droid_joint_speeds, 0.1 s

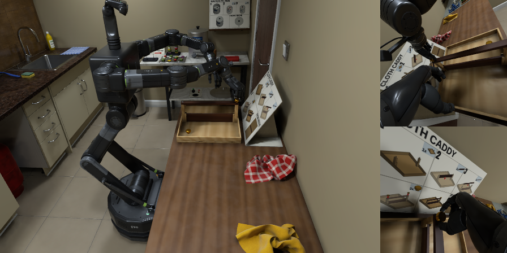R joints 87 -12 -90 40 50 -81 82, 635 57 162, 0 0 -100, 89 -45 0, 12, tips 9 28 125, 20 65 125, 7 45 69, -10 41 62, -22 40 56. L joints 96 57 -98 97 105 -51 -22, 499 215 189, 0 0 -100, -54 84 0, 69, tips 15 -5 125, 24 -89 125, 6 -89 125, -10 -41 66, -22 -39 60. Torso joints 333. Base. Camera 540 -1289 833, -11 84 -54, 99 11 -4

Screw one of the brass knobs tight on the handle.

[0.00, -0.01, 0.00, -0.01, 0.00, 0.00, -0.01, 1.00, 0.000, 0.000, 0.000, 0.000, 0.000, 0.000, 0.000, 0.000, 0.000, 0.000, 0.000, 0.000, 0.000, 0.000, 0.000, 0.00, 0.00, 0.00, -0.01, 0.00, 0.00, 0.00, 0.28, 0.000, 0.000, 0.000, 0.000, 0.000, 0.000, 0.000, 0.000, 0.000, 0.000, 0.000, 0.000, 0.000, 0.000, 0.000, 0.000, 0.000, 0.000, 0.00]
